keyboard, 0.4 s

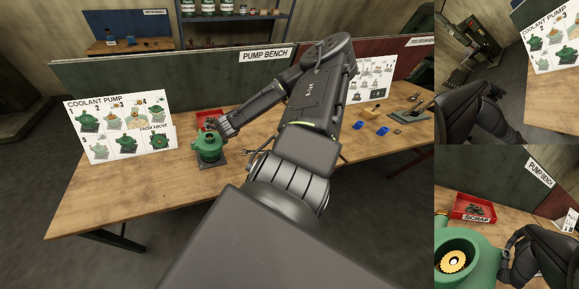R 42 479 480, -13 98 14, 44 -7 89, 8, tips 13 24 90, 16 52 93, 6 38 53, -9 35 47, -18 35 43. L -476 294 121, 0 100 0, 83 0 -56, 81, tips 13 10 103, 18 -89 104, 3 -90 105, -11 -90 102, -24 -88 86. Base. Head -56 48. Camera 599, 0 74 67, 100 0 0

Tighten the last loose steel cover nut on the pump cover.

R> a1 w2 q38 l4 z7 thumb 0 -3 0 index -1 8 -1 middle 0 -2 6 ring 0 -1 3 little 0 -1 3
